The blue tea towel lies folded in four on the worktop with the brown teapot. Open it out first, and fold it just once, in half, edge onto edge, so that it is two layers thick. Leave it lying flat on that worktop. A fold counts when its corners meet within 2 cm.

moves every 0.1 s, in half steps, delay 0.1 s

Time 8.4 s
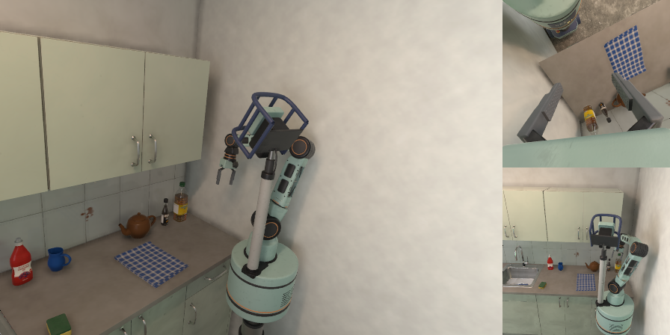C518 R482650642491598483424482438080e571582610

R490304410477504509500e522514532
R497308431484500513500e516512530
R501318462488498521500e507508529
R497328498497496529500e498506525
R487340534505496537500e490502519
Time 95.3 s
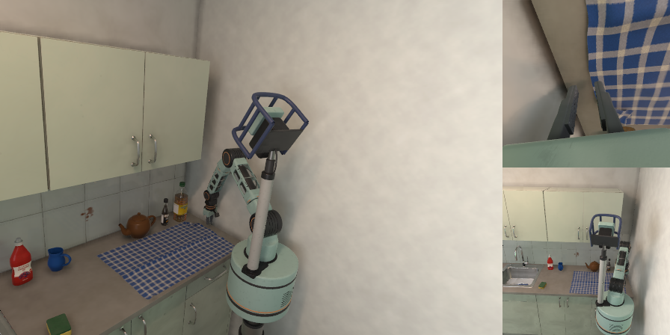C518 R464758713502599514441513420024e491620661

hold
R490496501498514506500
R482492502498528511500
R473492504497540515500
R471492505498544518500
R469494503498544518500
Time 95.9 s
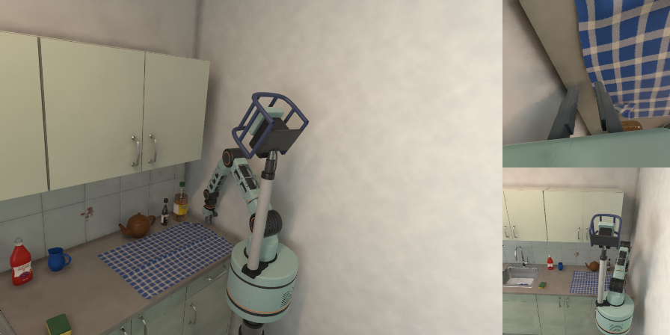C518 R462757714499599513431509428024e492620661

R471496505498544518503
R469496503496544517500
R470496502496544517500
R469496503496544517500
R471496505498544518500
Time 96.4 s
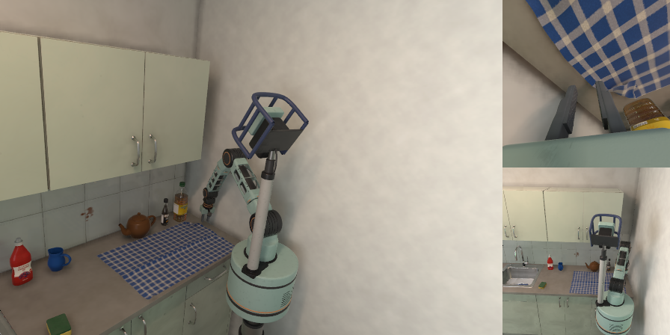C518 R455757715491599513411498454027e492620661

R471496505498544518500
R471496505498542518503
R471496505496542517500
R469496503496542517500
R471496505496544517500
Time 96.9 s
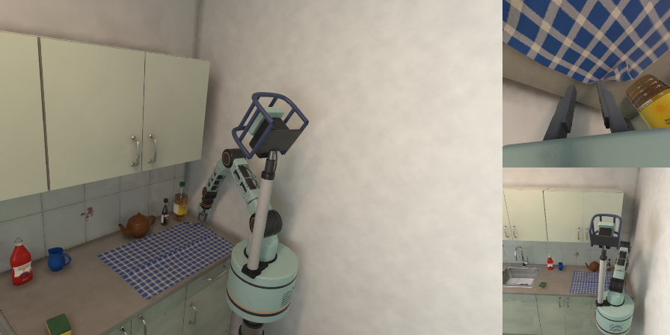C518 R449756716483597515402485485030e491621661

R471496505498544518503
R471498505498544518500
R471498505498544518500
R471498505498544518500
R471498505498544518500
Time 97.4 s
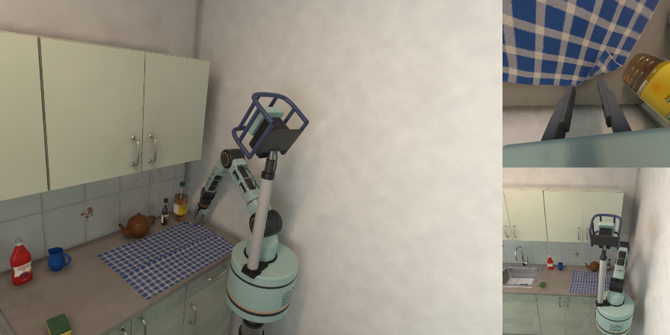C518 R442756717476595519405473517033e489621661

R471500505496542517500
R471502505496542517500
R472502506496544517500
R472502506498544518500
R473504504499544516500
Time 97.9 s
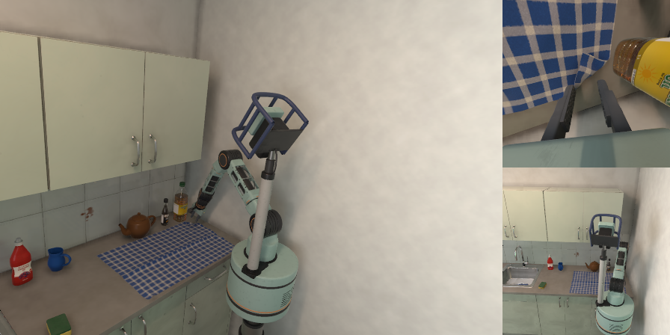C518 R436756718472593525420463546033e486623659

R475508505499540516500
R483506503498528511500
R492504502498516506500
hold
hold
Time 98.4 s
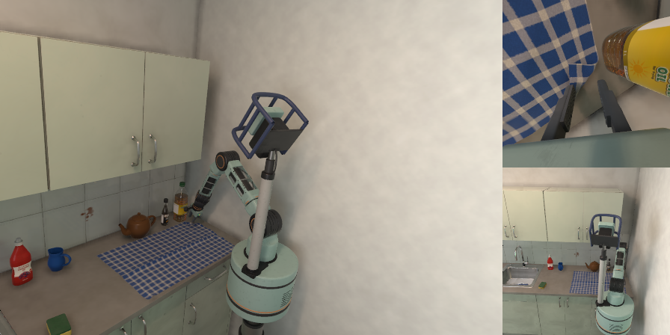C518 R431757719470590531438457565033e483625658

hold
hold
R504506493500510500500
R509514487498522499500
R512518482498532496500
R511520483496534495500
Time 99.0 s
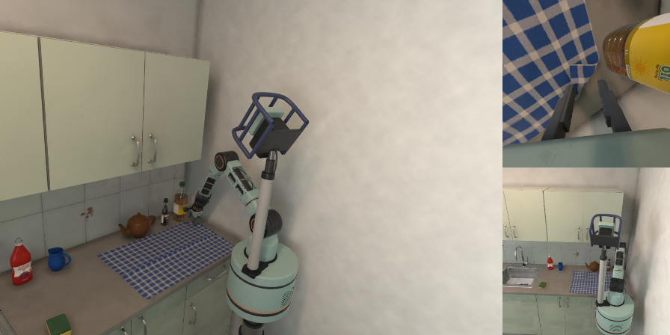C518 R432759718473590533443457570033e479626655

R508522488498530496500
R504524493498524499500
R504524498
R501522498
R498514506500502500500
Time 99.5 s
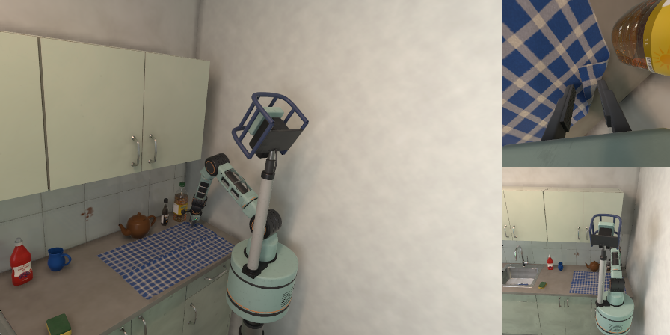C518 R433763716480591536456459580033e470629648

R494508513
R491502518
R490500519500500500491
R494500513
R497504505500500500483
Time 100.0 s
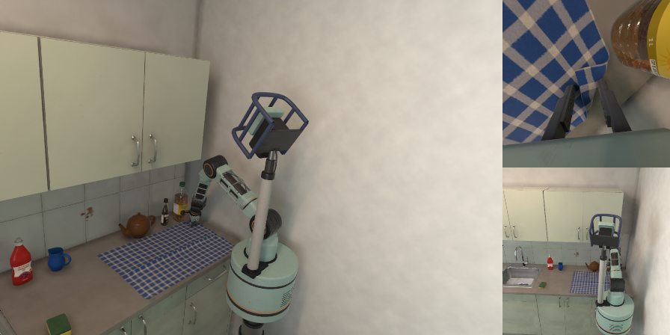C518 R432765718481591536456460580033e469632649

R501508496
R503510492500500500493
R504510493
R504510493500500500495
R506512492
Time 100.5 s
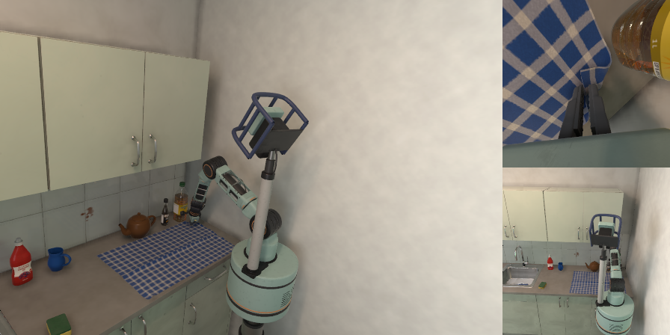C518 R432767718481591536456460580008e468634649

R506514492
R506512492
hold
hold
hold
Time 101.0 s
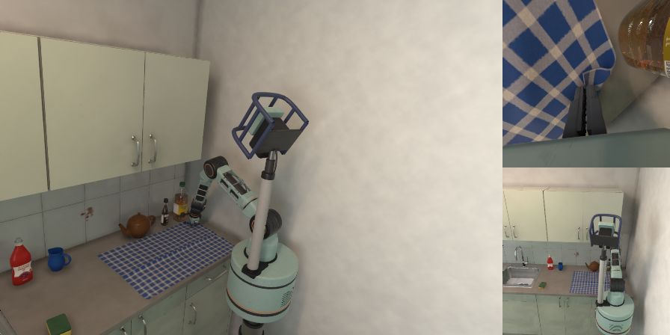C518 R433768717481591536457459580002e469634651

hold
R503482514502492494500
R505460532507484490500
R505460561509474487500
R508476579512468486500
R507510577512470486500
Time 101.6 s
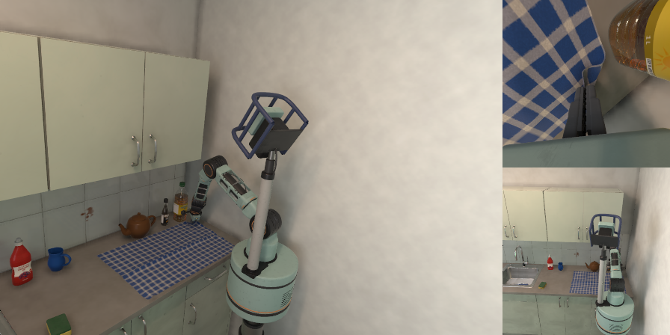C518 R433764721482591537449459576002e469632649

R505534558509476489500
R502532533
R501518513504494498500
hold
hold
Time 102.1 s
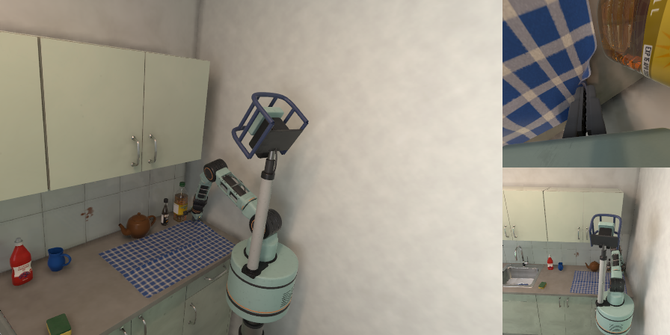C518 R434767733482590540435459564002e470639655

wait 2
R503498499500500500522
R502492497
R503488495
R502486497
R502478511
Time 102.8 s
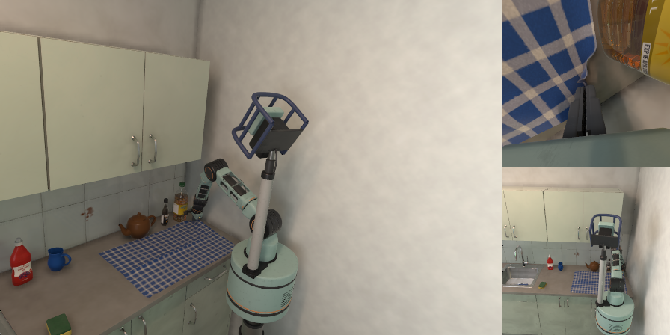C518 R434767732482590540435459564005e470638655

R501470524
R501454524
R500448514
R501456506
hold
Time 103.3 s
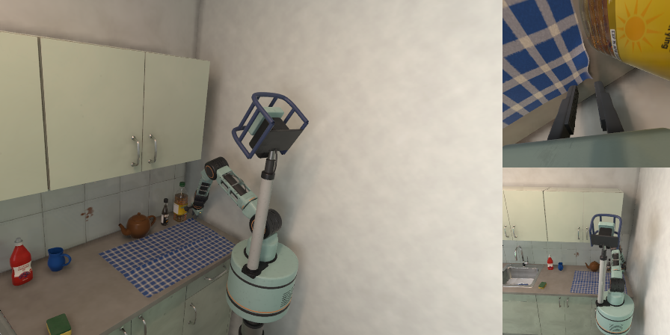C518 R434760736482590540435458564024e470635653

hold
R500498500
hold
hold
R532496473493496493500
R561494447486492486507
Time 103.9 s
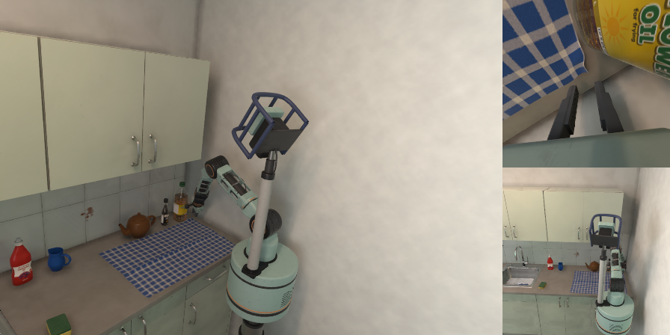C518 R434757736482590540435459564024e471634652

R587492426481488482500
R595494419479488481514
R597498418477488480500
R597498418478488478515
R597498418478488478500
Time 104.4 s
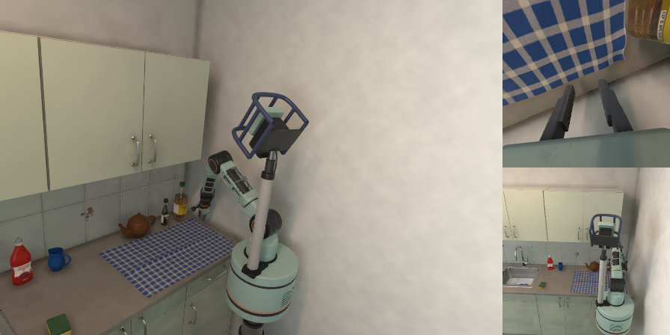C518 R450756722490596527427474563038e475624649

R597502418478488478500
R597512418477488477500
R590518425478488478500
R564516446484492485500
hold
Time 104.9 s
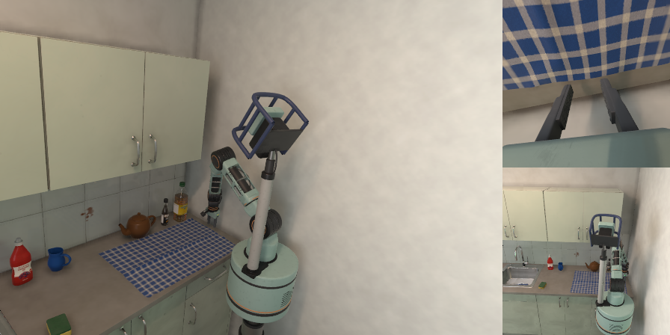C518 R472758704505599511418498558042e478618647

R511502491
hold
hold
hold
R508524498500508500500
R516546498500516500500
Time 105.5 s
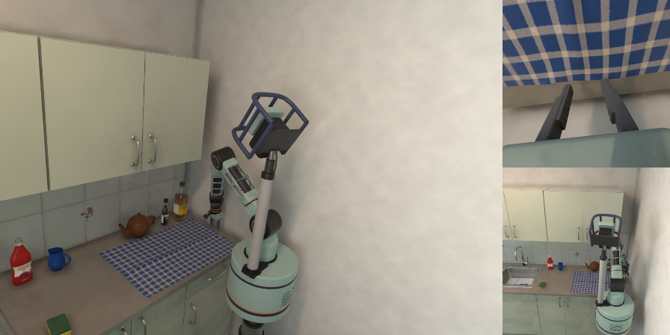C518 R475758702507599508418501557042e478619647

R517554497500516500500
R510546499502510501500
R504532498
R501524498502502501493
R500518500
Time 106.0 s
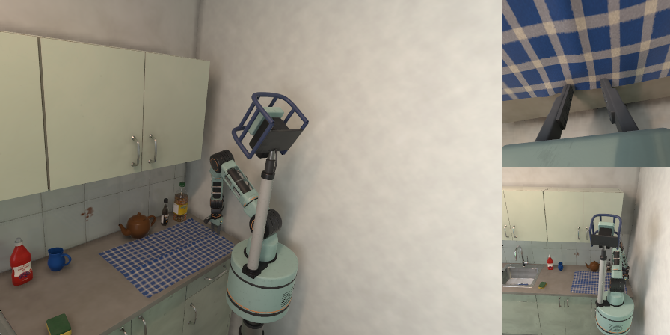C518 R477767701507599508423500563042e476624651

R501518498498500499490
R500520500498500499490
R500520500500500500490
R501518498500500500490
R504518498500500500490
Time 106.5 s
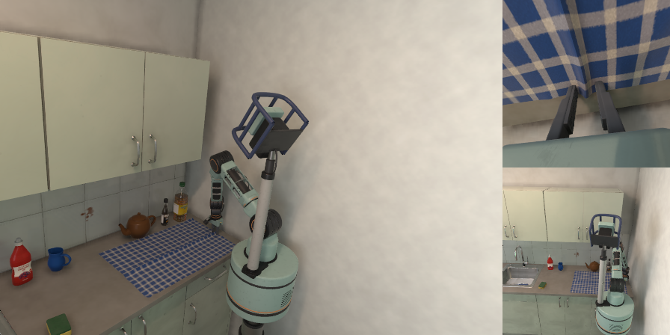C518 R476769702507599508423500564025e476626652

R503514499500500500495
R503514499500500500493
R503514499
R503512499498500499495
R502514501
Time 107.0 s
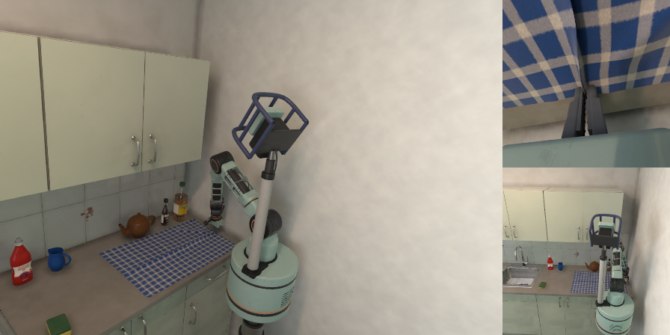C518 R477770701506599508423500564004e476627653

R502516501
hold
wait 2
R496482492
R486446481501500498500
R473408468504500498500
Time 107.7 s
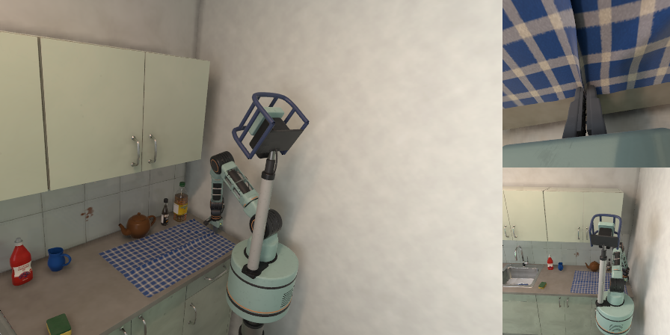C518 R477770701507600507423500564002e476627653

R467390456505500496500
R474418466
R486458481
hold
hold
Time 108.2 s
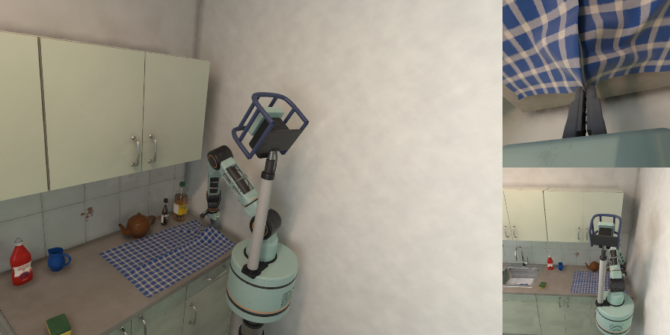C518 R471754695508599510423500564002e474615638

hold
hold
hold
hold
R481462478503500499500
R462426456505500496500
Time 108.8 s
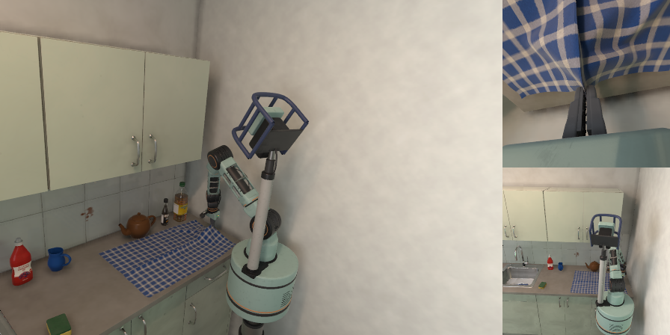C518 R471754695509599510423501564002e474615637

R446400433506500494500
R441400423507500493500
R436410419507500493500
R431416416507500493500
R426424408507500493500
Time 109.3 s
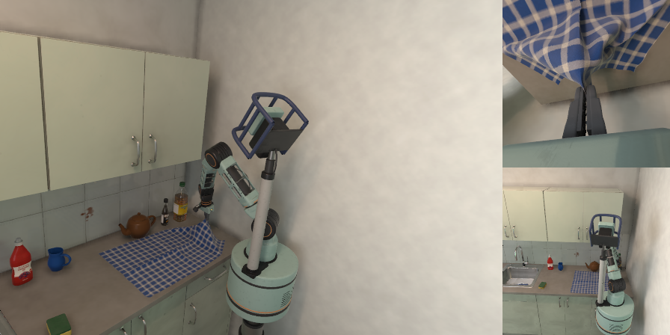C518 R461736683511598514423500564002e473606615

R423432406507500493500
R421442405507500493500
R419452401507500493500
R416462399507500493500
R415472396507500493500
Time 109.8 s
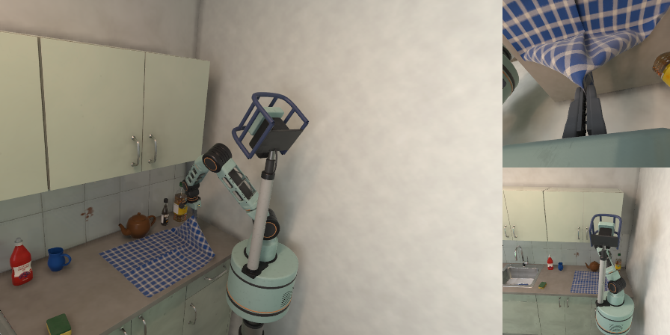C518 R443721661517597520423500564002e473603587

R414482395506500494500
R412492394506500494500e481536416
R412502394506500494500e475546421
R413514392507500493500e470554425
R414526395509500494500
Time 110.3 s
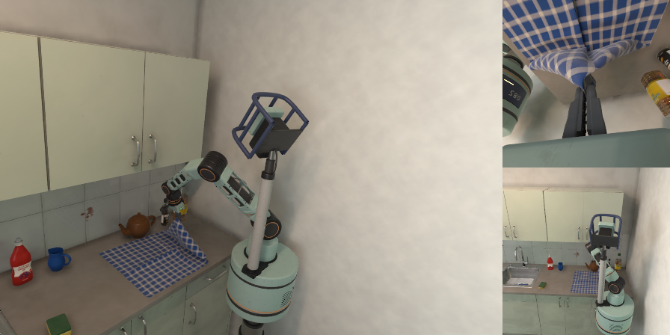C518 R426718641521595524423501564002e470608573

R417536397508500496500
R419546401506500494500
R421556402506500494500
R424566409506500494500
R427576411508500496500
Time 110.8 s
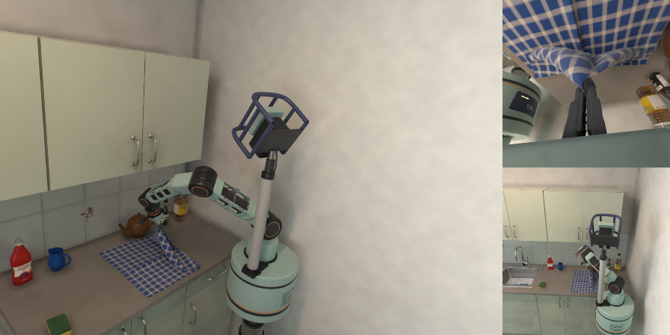C518 R408726619525592529423501564002e463622560

R433584417508500496500
R436592422506500494500
R442600428506500494500
R445606435505500496500
R455606444
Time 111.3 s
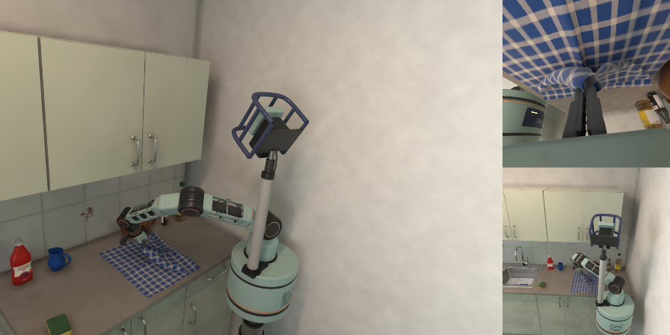C518 R393744602529589534423501564002e454645554

R463598454
R474580466
R481560478
R491534489
R496516495
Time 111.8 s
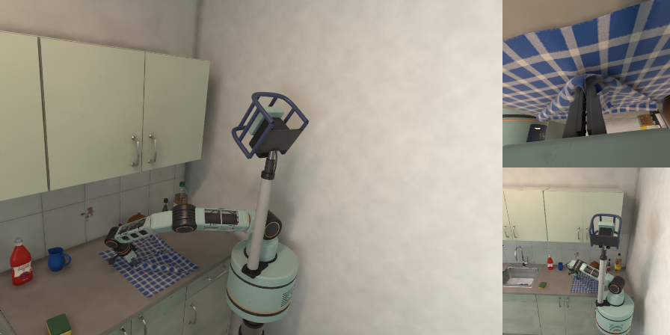C518 R386763593530588536423500564002e448664555

hold
hold
hold
R499494497500500500532
R498490496
R496486495
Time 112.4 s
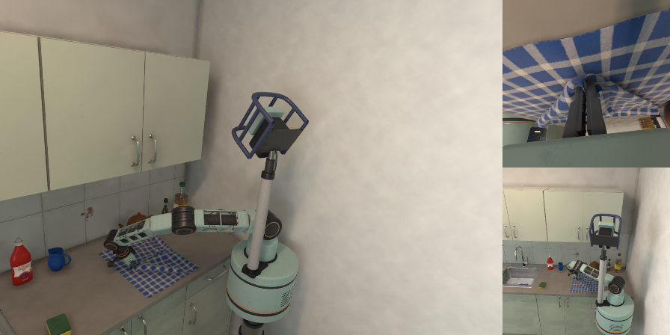C518 R385765592530588536423500564002e448666555

R496482495
R494464491
R492446490
R494430491
R496422495
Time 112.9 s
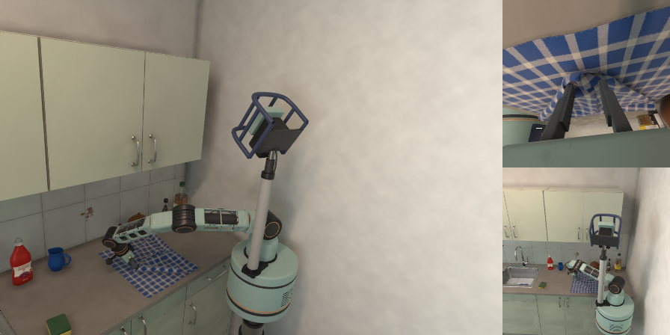C518 R384760590530589536423500564034e448663555

R498418499e513456492
R500422500
R502444501
hold
hold
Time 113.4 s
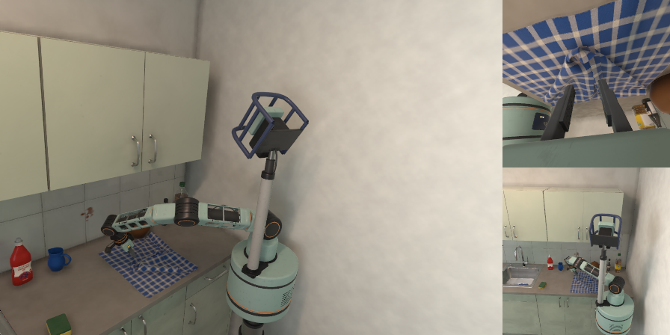C518 R383744590530589536423500564034e451654554

hold
hold
R508500513496484499500
R515502524489470498500
R524502533487458498500
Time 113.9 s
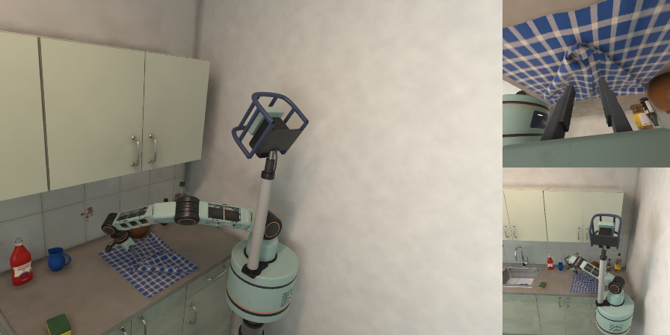C518 R384743591528589536419502558034e452651553

R526502537485456497500
R526502537485456497500
R525502535485456497500
R523502537484456499500
R525502535484454499500
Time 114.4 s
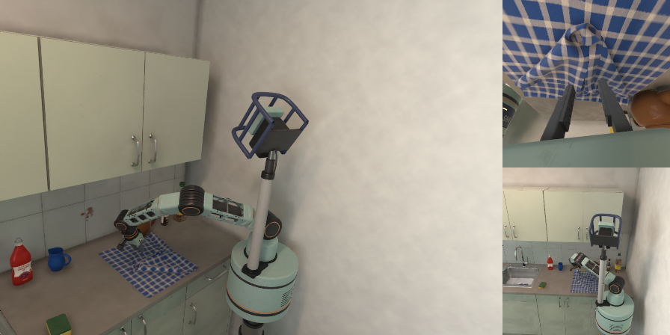C518 R389744598519592533406508532034e455641555

R525502535484454499500
R526502537487456498500
R525502538487456498500
R525502535485456497500
R525502535484456499500
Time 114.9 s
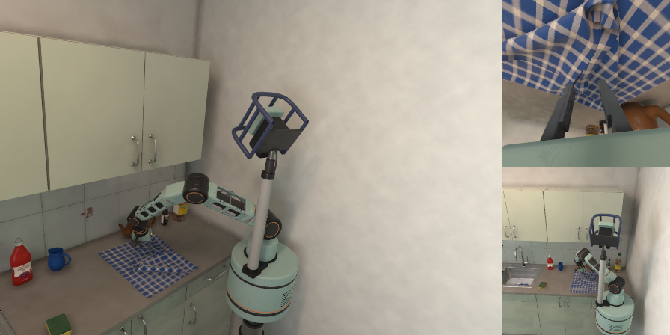C518 R394745606510596528401511498034e457630562

R525502535484456499500
R526502537484456499500
R525502535485456497500
R526502537485454497500
R526504537485454497500
